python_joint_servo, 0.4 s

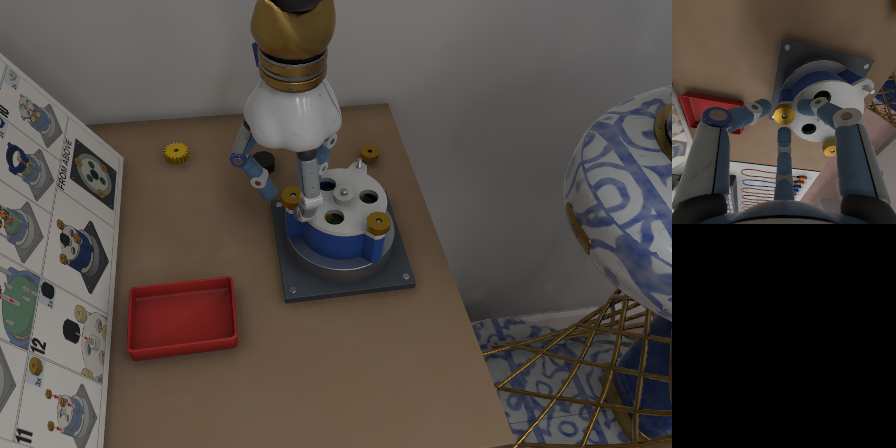R joints -33 50 -53 105 51 53 153, 520 -44 100, 0 1 -100, -96 29 0, 35, tips 0 -25 146, 22 13 147, -22 13 146. Torso joints 571. Base. Camera 568 404 565, -14 -64 -75, -99 16 5
arm.servo_j([-0.573, 0.877, -0.927, 1.825, 0.894, 0.919, 2.664])
arm.gripper.move(0.035)
arm.move_thumb(0.000, -0.025, 0.146)
arm.move_index(0.022, 0.013, 0.147)
arm.move_middle(-0.022, 0.013, 0.146)
torso.move(0.571)
base.move(0.000, 0.000, 0.000)

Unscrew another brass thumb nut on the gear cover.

arm.servo_j([-0.568, 0.879, -0.920, 1.829, 0.900, 0.910, 2.655])
arm.gripper.move(0.022)
arm.move_thumb(0.000, -0.017, 0.146)
arm.move_index(0.016, 0.009, 0.147)
arm.move_middle(-0.017, 0.010, 0.146)
